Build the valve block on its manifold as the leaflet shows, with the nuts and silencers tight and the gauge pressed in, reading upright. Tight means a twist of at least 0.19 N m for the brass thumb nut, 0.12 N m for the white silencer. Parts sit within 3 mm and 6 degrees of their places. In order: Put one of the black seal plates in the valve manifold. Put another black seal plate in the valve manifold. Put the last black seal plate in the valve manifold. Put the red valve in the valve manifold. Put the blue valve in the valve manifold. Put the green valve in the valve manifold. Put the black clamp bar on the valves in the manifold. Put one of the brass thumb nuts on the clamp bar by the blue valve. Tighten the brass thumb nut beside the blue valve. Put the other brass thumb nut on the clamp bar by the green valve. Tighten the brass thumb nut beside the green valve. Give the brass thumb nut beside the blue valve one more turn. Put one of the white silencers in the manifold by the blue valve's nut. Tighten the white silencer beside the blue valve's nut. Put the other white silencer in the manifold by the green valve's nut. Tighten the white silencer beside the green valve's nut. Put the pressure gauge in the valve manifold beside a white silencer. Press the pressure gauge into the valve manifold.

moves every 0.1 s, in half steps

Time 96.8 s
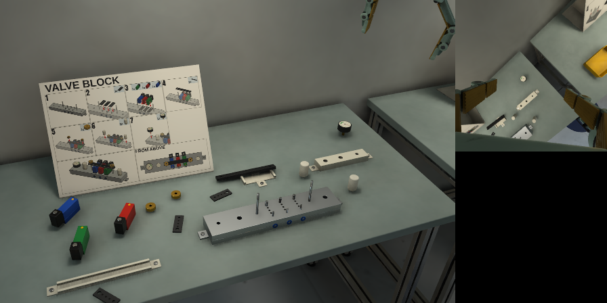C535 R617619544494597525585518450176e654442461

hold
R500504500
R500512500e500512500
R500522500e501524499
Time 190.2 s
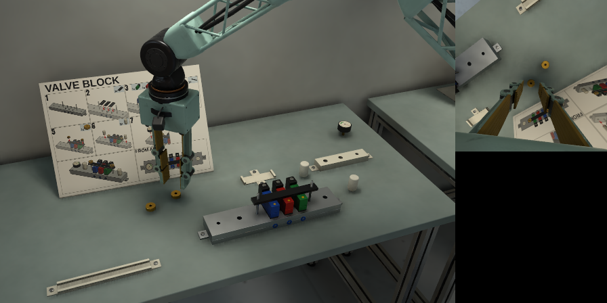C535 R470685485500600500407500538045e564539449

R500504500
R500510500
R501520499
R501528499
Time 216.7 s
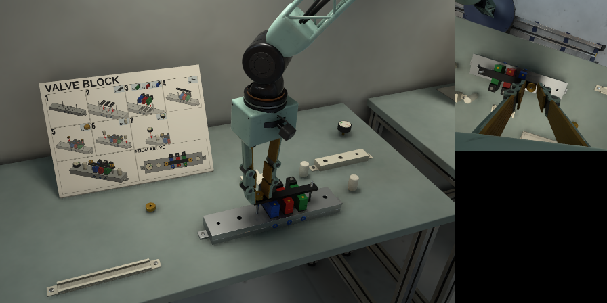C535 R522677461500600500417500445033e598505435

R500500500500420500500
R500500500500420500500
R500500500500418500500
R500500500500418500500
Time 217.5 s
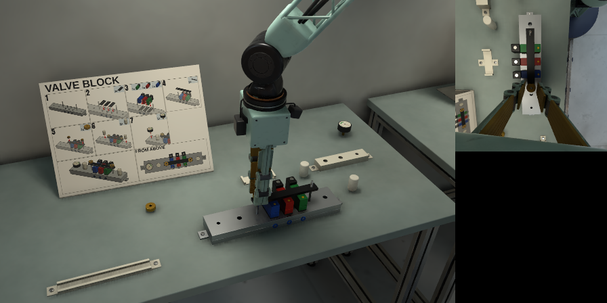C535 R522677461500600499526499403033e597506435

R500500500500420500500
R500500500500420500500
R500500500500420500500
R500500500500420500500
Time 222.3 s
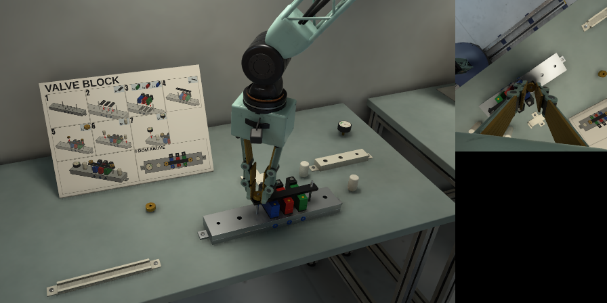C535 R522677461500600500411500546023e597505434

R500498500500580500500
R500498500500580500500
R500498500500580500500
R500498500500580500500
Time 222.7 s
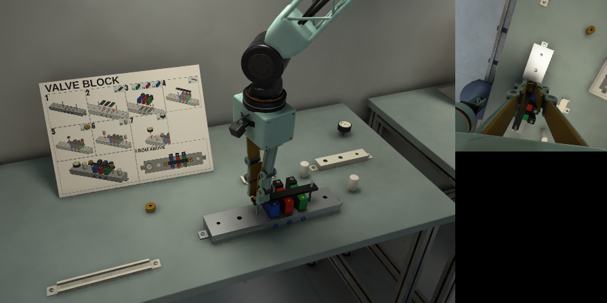C535 R522677461500600500455500589023e597506434

R500498500500580500500
R500498500500582500500
R500498500500576500510
R500498500500546500500
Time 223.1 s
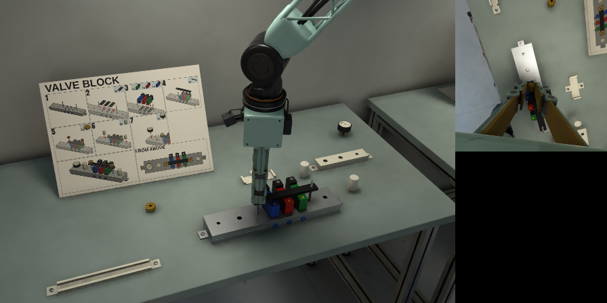C535 R522677461500600500506500600023e597506435

hold
hold
hold
hold
R500502500500466500500
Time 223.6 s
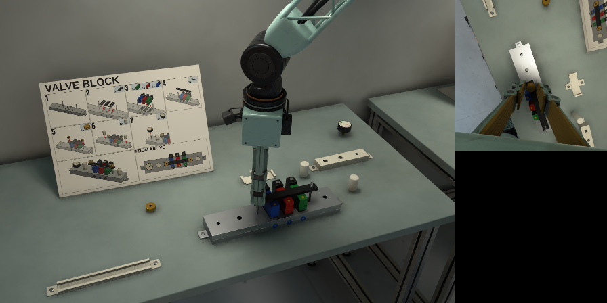C535 R522677461500600500512500599033e597506434

R500500500500432500500
R500500500500418500500
R500500500500418500500
R500500500500420500500
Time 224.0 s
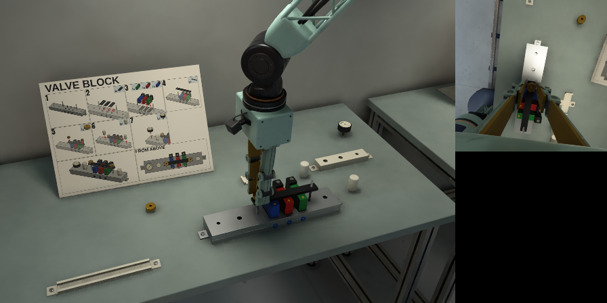C535 R522677461500600500457500590033e597506434

R500500500500420500500
R500500500500420500500
R500500500500420500500
R501500501500420500500
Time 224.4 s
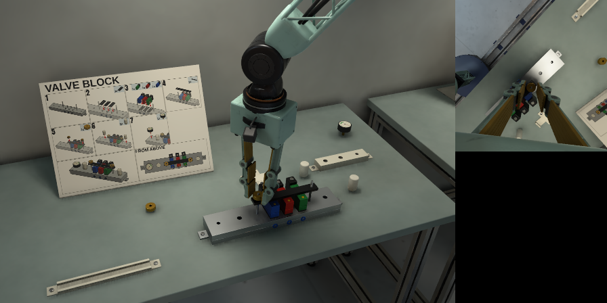C535 R522677461500600500416500555033e597505434

R501500501500420500500
R500500500500420500500
R499500499500420500500
R500500500500420500500
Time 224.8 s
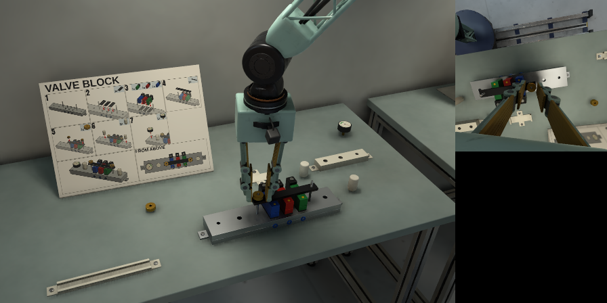C535 R522677461500600500401500488033e597505434

R500500500500418500500
R500500500500420500500
R500500500500420500500
R500500500500420500500
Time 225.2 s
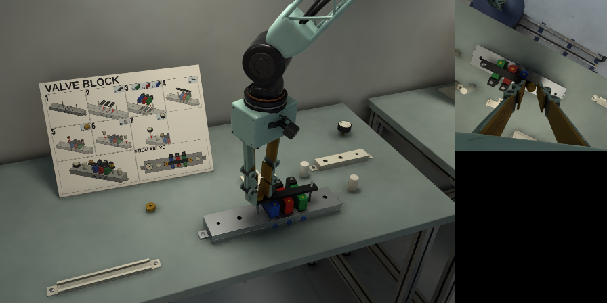C535 R522677461500600500421500439033e597505435

R500500500500420500500
R500500500500420500500
R500500500500420500500
R500500500500420500500
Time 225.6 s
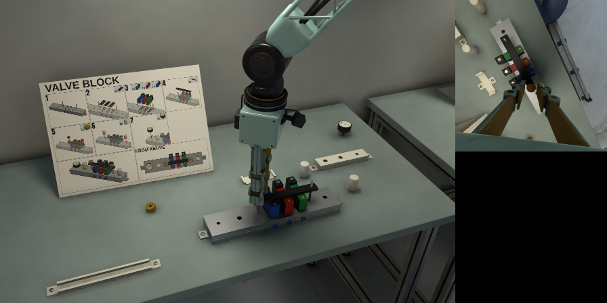C535 R522677461500600500472500404033e598505435

R500500500500420500500
R500500500500420500500
R500500500500420500500
R500500500500420500500
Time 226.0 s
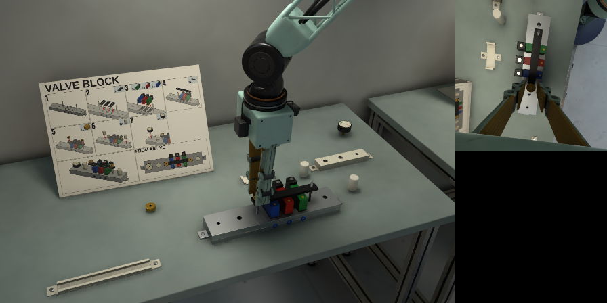C535 R522677461500600499540499408033e597505435

R500500500500420500500
R500500500500420500500
R500500500500418500500
R500500500500420500500
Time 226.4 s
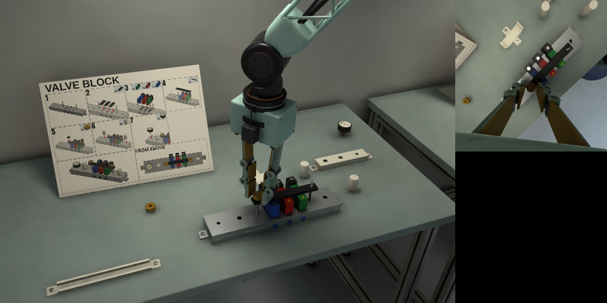C535 R522677461500600499586499449033e597506435

R500500500500420500500
R500500500500420500500
R500500500501420501500
R500500500501420501500
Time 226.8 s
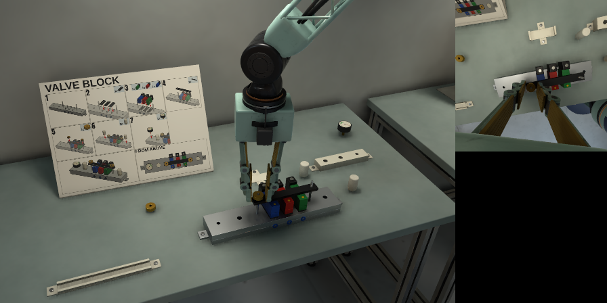C535 R522677461500600500600500509033e597506435

R500500500500420500500
R500500500500438500500
R500500500500472500500
R500500500500494500500
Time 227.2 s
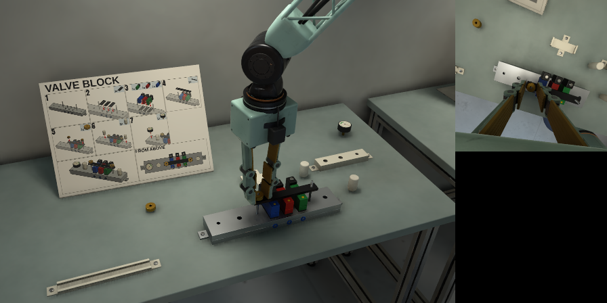C535 R522677461500600500586500550033e597505434

hold
R500500500500502500467
hold
hold
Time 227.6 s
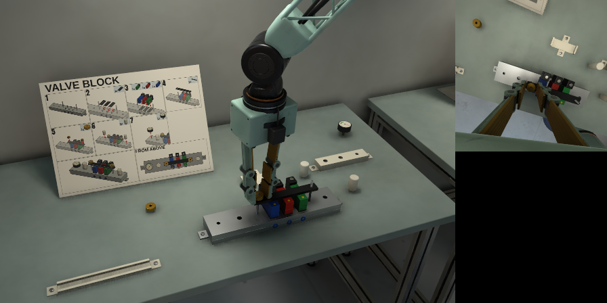C535 R522677461500600500587500550027e597505435

hold
hold
hold
R501500501500518500500
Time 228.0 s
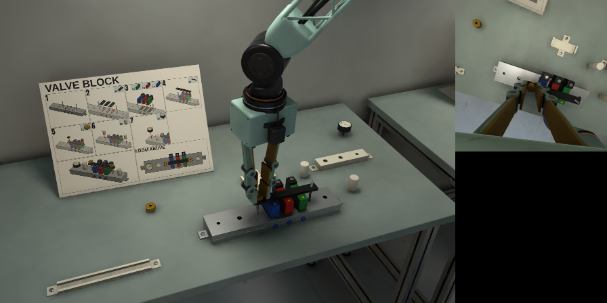C535 R522677461500600500587500548024e597505434

R501500501500552500500
R501500501500574500500
R500500500500580500500
R500500500500582500500
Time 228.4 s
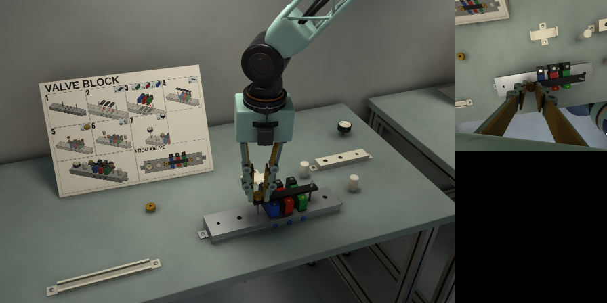C535 R522677461500600500600500496024e597505435

R501500501500582500500
R501500501500580500500
R501500501500580500500
R501500501500582500500
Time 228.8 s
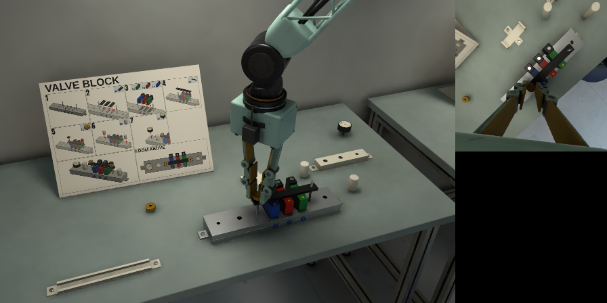C535 R522677461500600500579500438024e597505435

R501500501500582500500
R501500501500580500500
R501500501499580499500
R501500501499580499500
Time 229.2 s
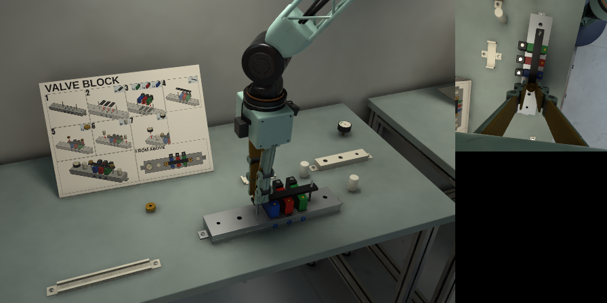C535 R522677461500600500535500406024e597505435

R500500500500580500500
R500500500500580500500
R500500500500580500500
R501500501500580500500
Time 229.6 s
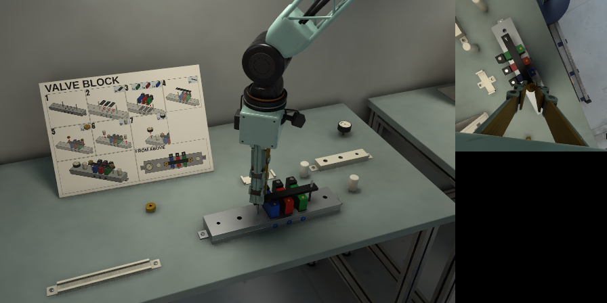C535 R522677461499600500467500406024e597505435

R501500501500580500500
R500500500499580499500
R500500500499582499500
R501500501500582500500
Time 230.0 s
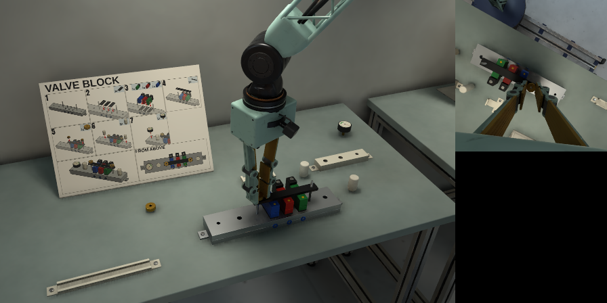C535 R522677461500600499418500443024e597506435

R501500501501580501500
R500498500500580500500
R500498500500580500500
R500498500500580500500
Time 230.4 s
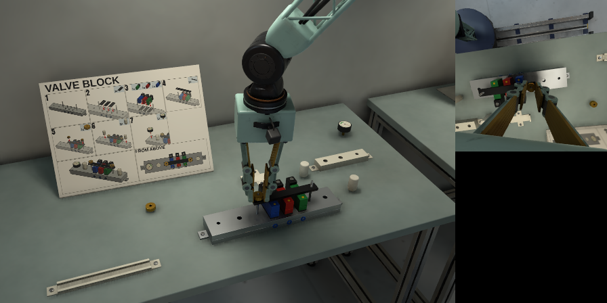C535 R522677461500600500400500502024e597505435

R500498500500580500500
R501498501500580500500
R501498501500580500500
R500498500500580500500
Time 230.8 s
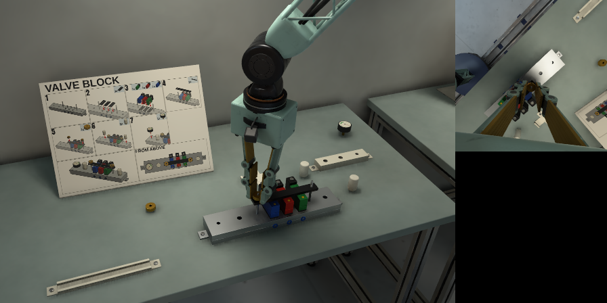C535 R522677461500600500419500559023e597505434

R500498500500580500500
R500498500500580500500
R500498500500582500500
R500498500500582500500
